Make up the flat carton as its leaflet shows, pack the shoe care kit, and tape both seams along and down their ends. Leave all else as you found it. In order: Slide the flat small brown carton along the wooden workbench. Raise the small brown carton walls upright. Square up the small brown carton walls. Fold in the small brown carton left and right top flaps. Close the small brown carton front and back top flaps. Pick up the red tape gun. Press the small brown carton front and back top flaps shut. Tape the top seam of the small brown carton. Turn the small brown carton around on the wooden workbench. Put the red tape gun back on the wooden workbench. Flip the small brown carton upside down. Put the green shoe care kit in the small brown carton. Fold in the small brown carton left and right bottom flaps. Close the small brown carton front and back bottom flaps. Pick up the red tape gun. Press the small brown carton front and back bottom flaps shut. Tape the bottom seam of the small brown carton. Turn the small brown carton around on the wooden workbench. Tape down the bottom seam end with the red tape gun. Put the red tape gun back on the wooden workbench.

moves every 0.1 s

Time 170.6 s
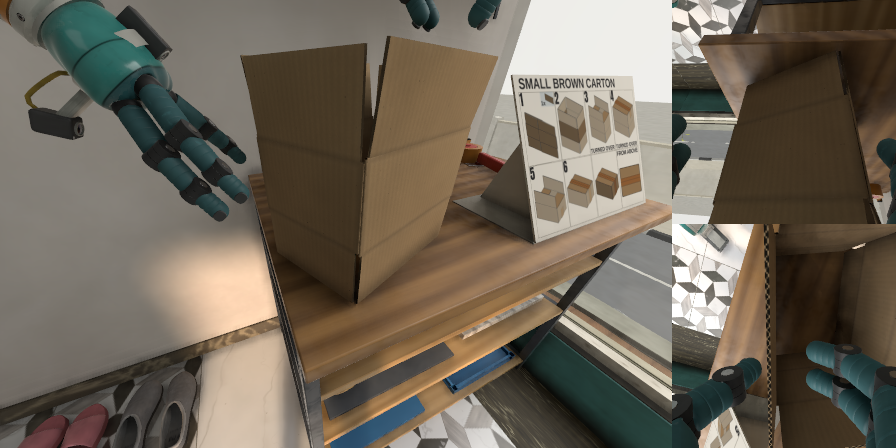C532 R527486321493599507428490568031t500475645i512524646m488524646e594449281 L472521310556582514471504596126t500574644i512426645m488427645e402423261 E497532

R505501532503501503500t500504500i500496500m500495500 L507489496498493504500t500495501i500509501m500508501
R505500531503501503500t500504500i500496500 L507489496499493504500t500497500m500506500
R506500531503501502500t500504500i500496500m500495500e494499503 L507489496499493503500t500498500i500505500m500505500
R506500531503502502500t500504500i500496500m500495500 L506489497499493503500t500498500i500506500m500505500
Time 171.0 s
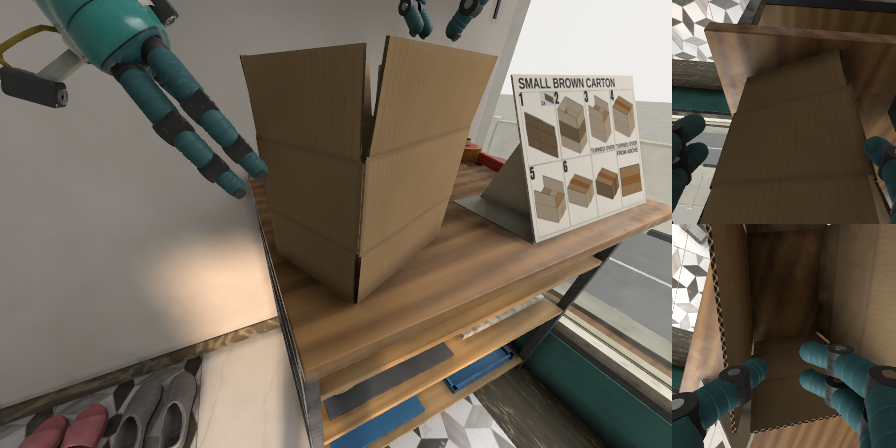C532 R529487334489599511429484569022t500480645i512519646m488518646e591450282 L475516308550585518461504592115t500568645i512436646m488436647e410414259 E497532

R505500532503502503500t500504500i500496500 L506489496498493504500t500497500i500506500m500505500
R505499532503501503500t500504500i500496500m500495500 L507488496499493504500t500496500i500506500m500505500
R505500532503501502500t500504500i500496500m500495500 L507489496499493504500t500495500i500506500m500505500e518484492
R504500532503501502500t500504500i500495500m500495500 L506489496499493503500t500496500i500506500m500505500
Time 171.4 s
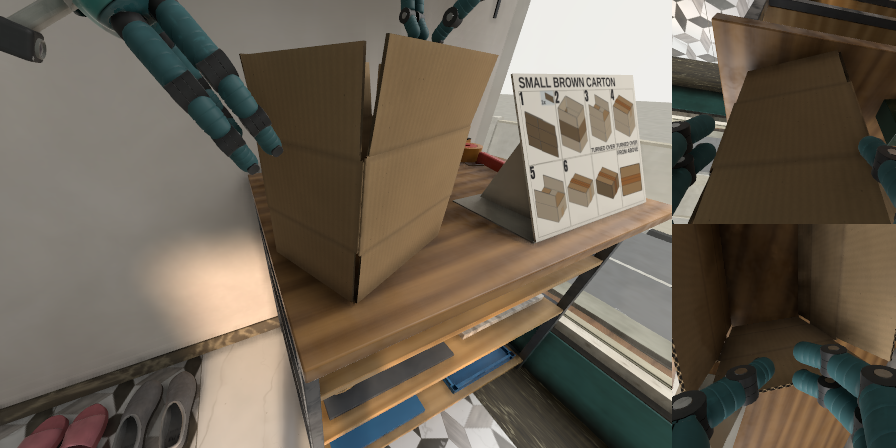C532 R532486348485598515431479570012t500485645i512514646m488513647e586451285 L478511307543588521451503587104t500564645i512443646m488442646e419405256 E497532

R505501532503501502500t500504500i500495500m500495500 L506489496498493503500t500496500i500506500m500505500e514487492
R509503525t500504500i500495500m500495500 L507488496498493503500t500496500i500506500m500505500e515487491
R514508517t500504500i500495500m500495500 L508488496499493504500t500496500i500506500m500506500e515488491
R517515514t500504500i500495500m500495500 L507493497498493504500t500495500i500506500m500506500
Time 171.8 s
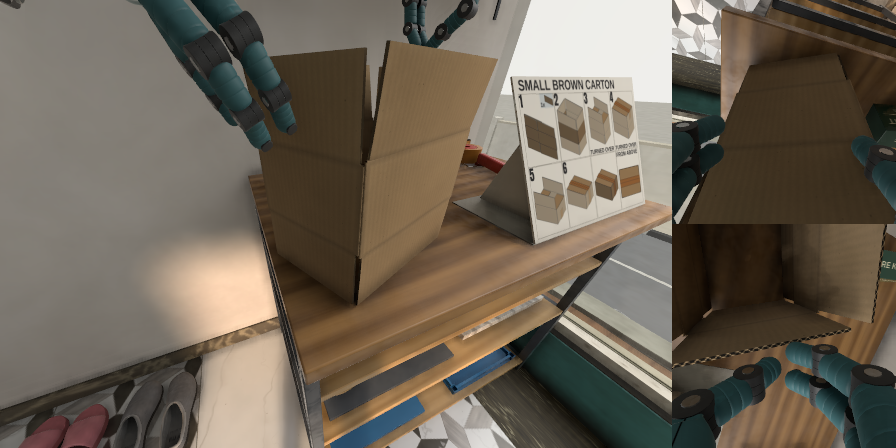C532 R536489359483597517432476570001t500490645i512509647m488507647e580452287 L481507305537590523442503581092t500559645i512450646m488448646e426401252 E497532

R516509515t500504500i500495500m500497500 L507489502499493503500t500495500i500506500m500506500
R508509509t500501500i500499500m500499500 L506488505500494503500t500495500i500506500m500505500
R501517502t500507497i500494497m500494497 L506491505499495503500t500495500i500506500m500505500e514495497
R499520499t500516492i500488494m500487494 L507491506499495502500t500495500i500505500m500505500
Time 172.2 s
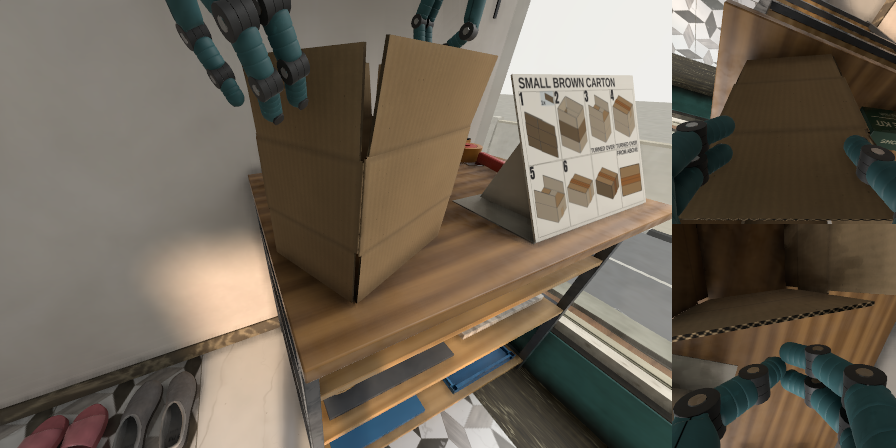C532 R540494363483597517432476569000t500493645i512505646m488504646e580455287 L483502306530592525434501575080t500553645i512457646m488454646e433397249 E497532

R499518499t500524486i500481490m500480490 L507491507499495502500t500495500i500505500m500505500
R499512499t500523485i500482490m500480489 L504494504t500495500i500505500m500505500
R500504499i500482490 Lt500495500i500505500m500505500
Rt500521486 L500500500500499500500t500495500i500505500m500505500
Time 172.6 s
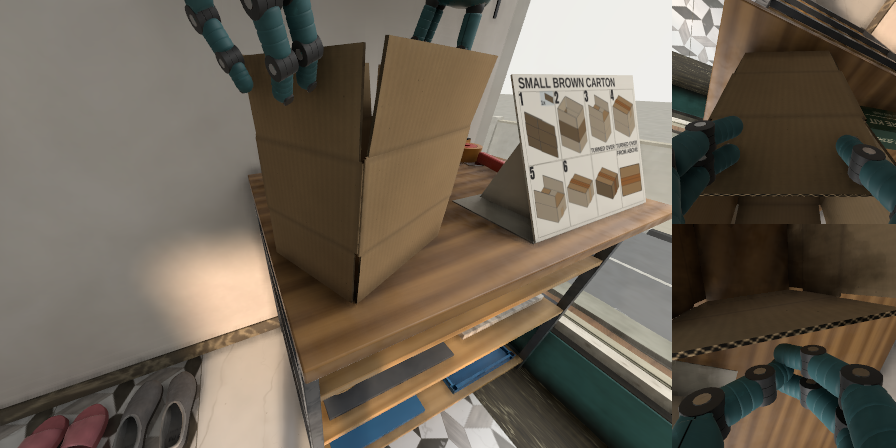C532 R539499363483597517432476570000t500498643i512501645m488500645e581458287 L485500308527593526431500572070t500547645i512462646m488460646e436396248 E497532

Lt500496500i500505500m500505500
Rm500483490 Lt500495500i500505500m500505500
Lt500495500i500505500m500505500
R497500497 L502499503t500495500i500504500m500505500e496503504
